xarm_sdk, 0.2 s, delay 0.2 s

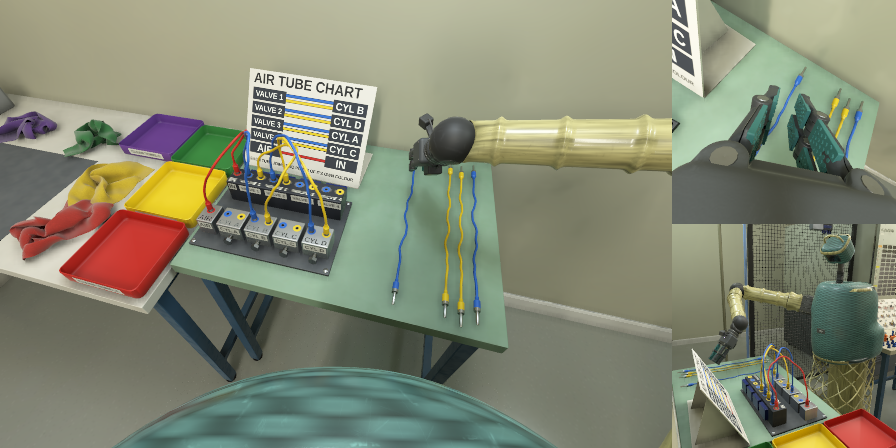R 791 -207 945, 69 2 -73, 3 -100 0, 23. Camera 128 0 1452, 65 1 -76, 2 -100 0
arm.set_servo_cartesian([791.1, -206.7, 944.6, -179.8, -43.3, 1.4])
arm.set_gripper_position(175)

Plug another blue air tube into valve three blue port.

arm.set_servo_cartesian([850.5, -222.3, 913.1, -179.9, -50.1, -7.8])
